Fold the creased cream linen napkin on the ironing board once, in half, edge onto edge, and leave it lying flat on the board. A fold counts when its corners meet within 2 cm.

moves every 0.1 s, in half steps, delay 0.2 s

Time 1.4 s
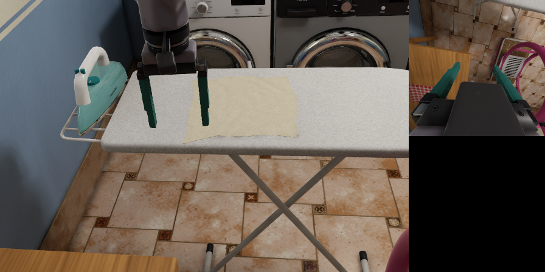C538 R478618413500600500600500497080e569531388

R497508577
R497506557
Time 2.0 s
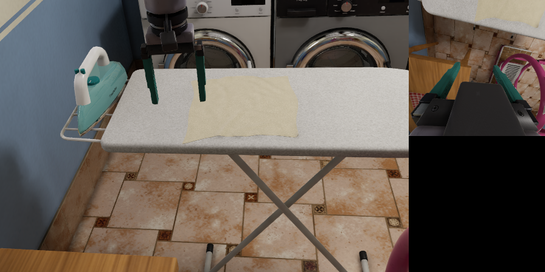C538 R476621433500600499600500498080e565541398

R502498496
R502498496501500502490
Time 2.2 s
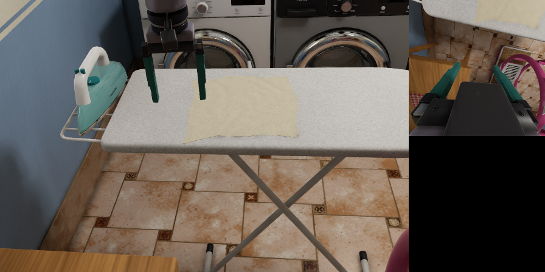C538 R476621433500600499600500498080e566541399

R500504507503500500500
R498514524506500501479
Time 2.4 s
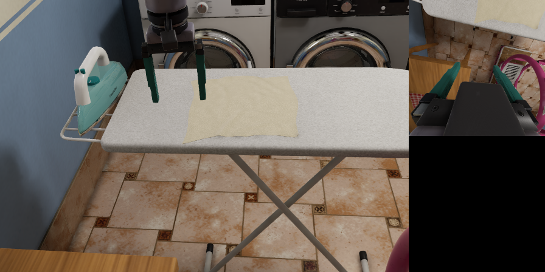C538 R476621433500600500600500498080e566541399

R498534547508500501500
R495548564512498503490
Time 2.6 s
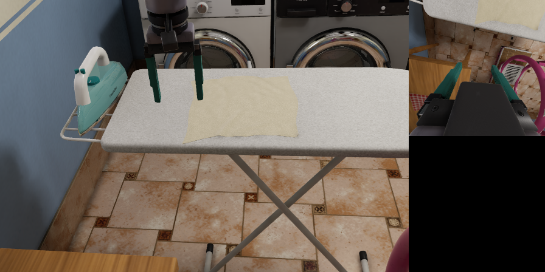C538 R476623436500600501600500498059e565542399

R492562573512498503500
R492566573512500503489
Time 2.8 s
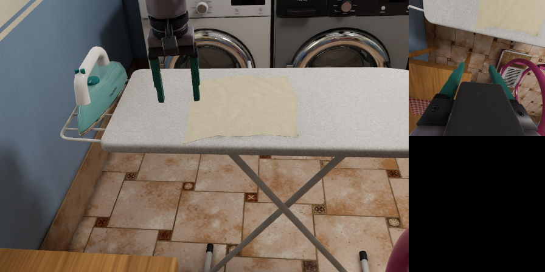C538 R475626440499600504600501499049e565544400

R495564566514500502500
R497556552515500504490
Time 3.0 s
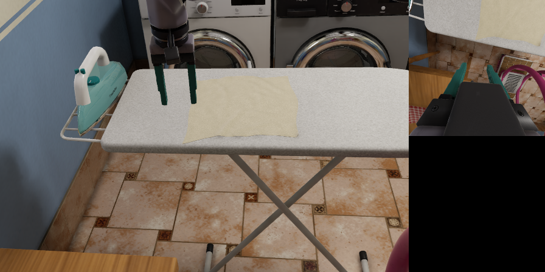C538 R474635450498600509600502499038e562552404

R496544538512500503500
R499532526511500504500
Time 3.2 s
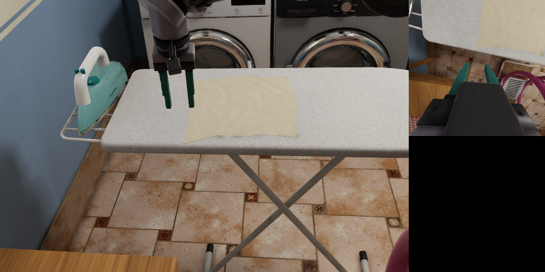C538 R473642456497599515600503500028e561557406

R500518513
R501504502504500502500
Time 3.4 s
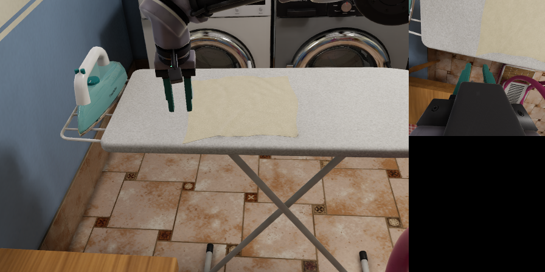C538 R473646459496598518600504500028e560559406

hold
hold
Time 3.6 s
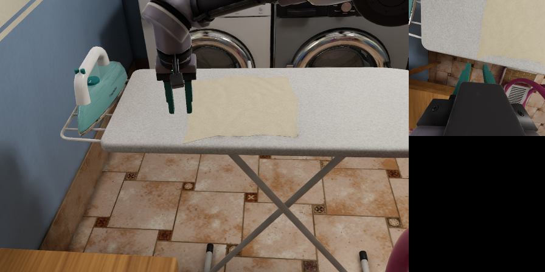C538 R473647460495598519600505500028e560559406

hold
R502496499
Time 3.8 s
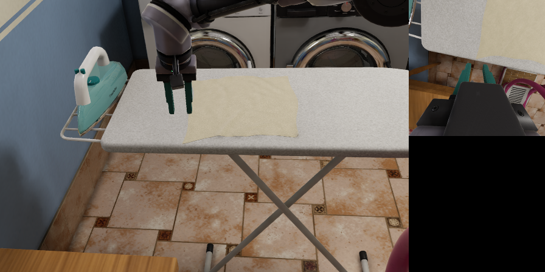C538 R473647460495598520600505500028e560559406

R501500502
R502516509506504498500
R502534516509508496500
R502554519511510494500
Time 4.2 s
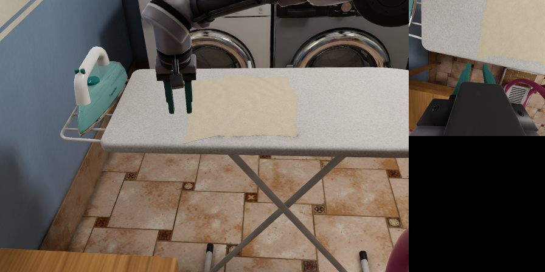C538 R473647460495598520600505500028e560559406

R504564522512512496500
R502566516514512495500
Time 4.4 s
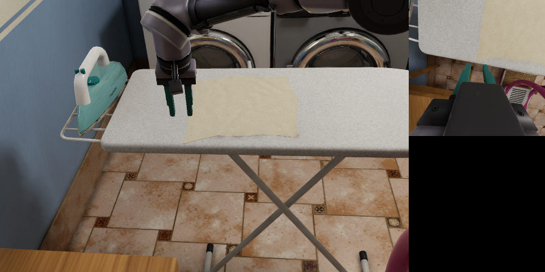C538 R473650462497597523600503497028e559563406

R503558510514512495500
R502550503512510496500
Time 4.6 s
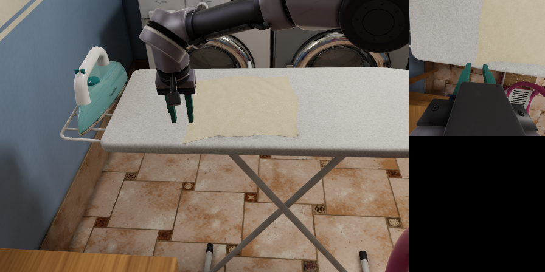C538 R473659465501596528600501492028e556573405

R501540502510508497500
R501530502
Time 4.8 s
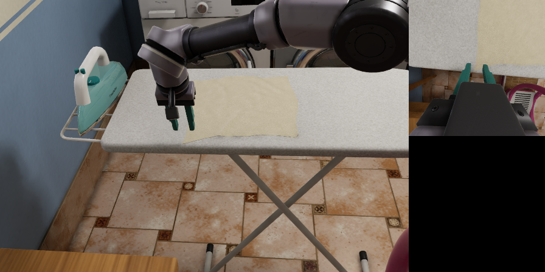C538 R473664466504595531599500489028e555577404

R502520499502502499500
R502508499
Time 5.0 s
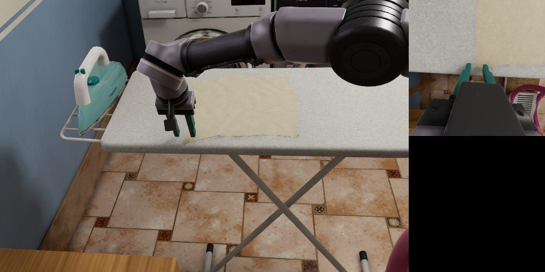C538 R473670466506593535599499485028e553584403

hold
hold
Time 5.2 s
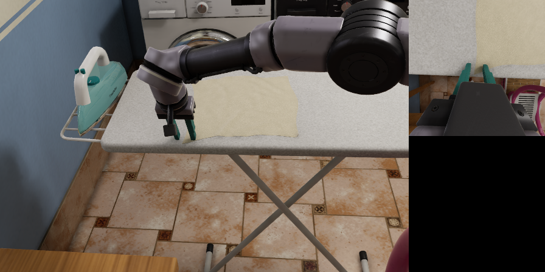C538 R473671466507593535599499484028e553585403

R503504498500500500494
R508502497500500500489
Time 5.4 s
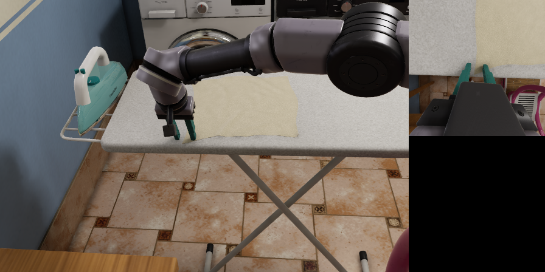C538 R473671466507593535599498484028e553585403

R509502496
R510502497498500501484
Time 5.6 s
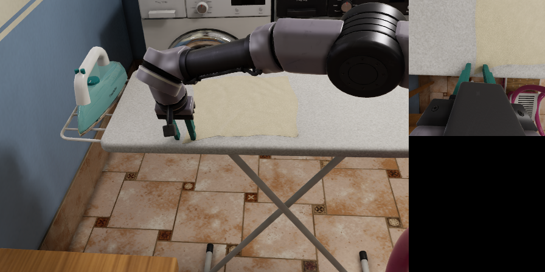C538 R473671466507593535599498484028e553585403

R510502497
R508502497501500502494
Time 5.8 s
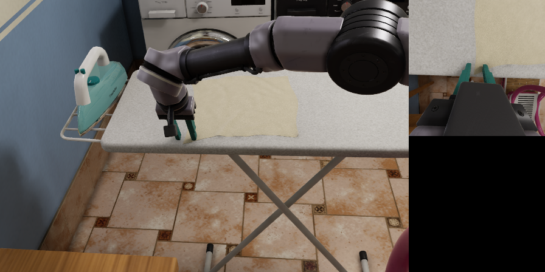C538 R474671466507593536599498485028e553583403

R509502496500500500494
R509502496
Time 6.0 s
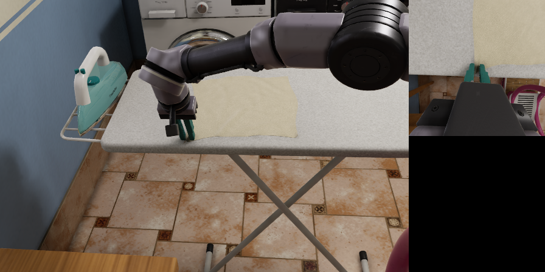C538 R474670466507593535599499484011e553581403

R510502497
R510502497
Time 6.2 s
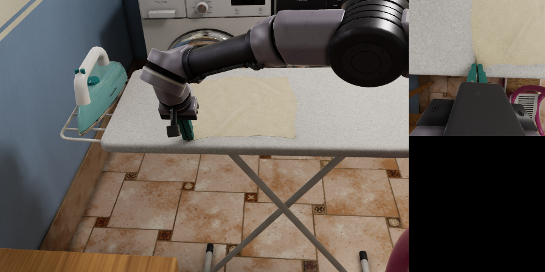C538 R475670466507593535599499484002e553579402

hold
hold
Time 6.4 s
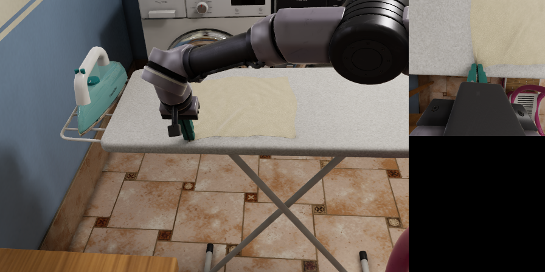C538 R476670466507593535599499484002e554578402

hold
R508484497
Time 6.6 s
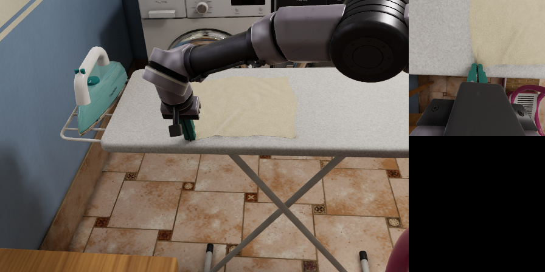C538 R476670466507593535599499485002e554578402

R513464498496498501500
R526438498491496502500
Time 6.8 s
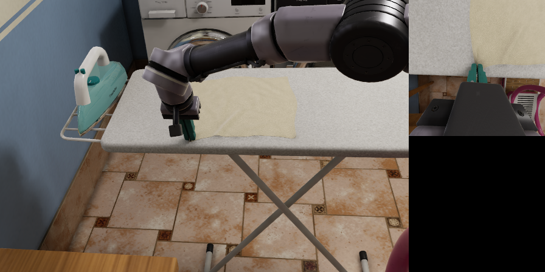C538 R476670466507593535599499484002e554578402

R544424499488496501500
R563424498484494502500
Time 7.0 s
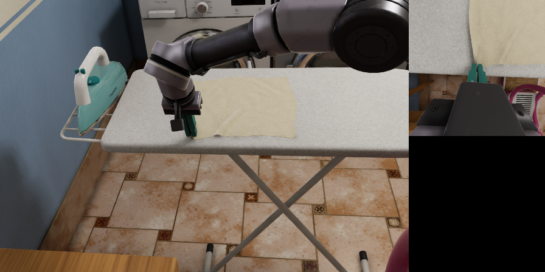C538 R478666466506594534599499485002e554574402

R579438499482494503500
R592456499481494502500
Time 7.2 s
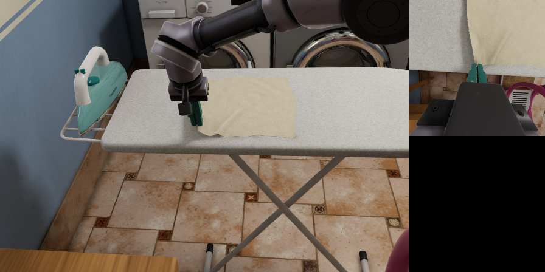C538 R485656466504596528599499488002e560557404

R599472499483494500500
R603488501481494502500
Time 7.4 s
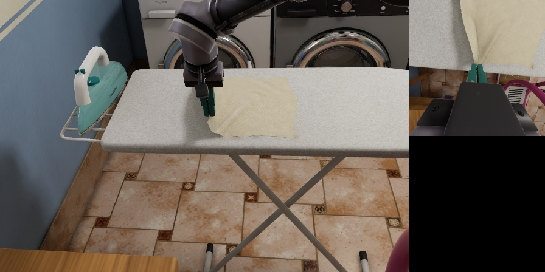C538 R494652466503598522600499490002e566546407

R600502497481494502500
R592514499481494502500
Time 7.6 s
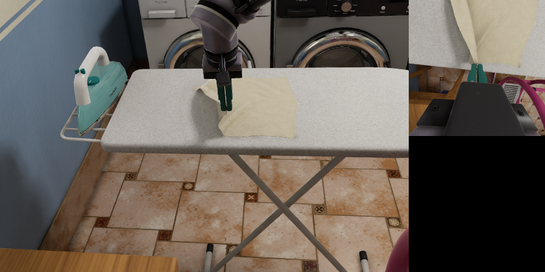C538 R502651466502598518600499492002e570541408

R576522498483494500500
R560522500484494502500
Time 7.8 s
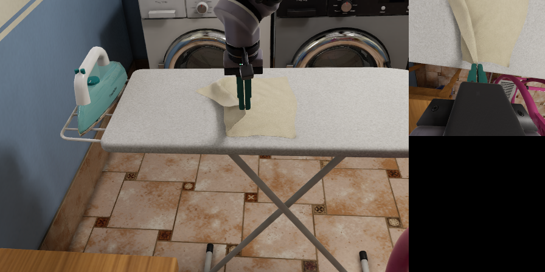C538 R514652466501600509600500495002e579533414

R540518497487496502500
R523510498491498502500
